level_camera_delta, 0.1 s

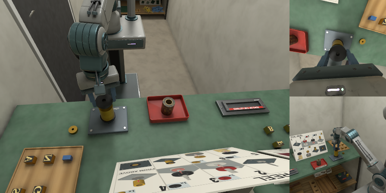R -119 428 333, 0 100 0, -92 0 -38, 55. Camera 562, 3 77 64, 100 -4 0

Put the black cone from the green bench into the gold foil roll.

R500514500500500500496
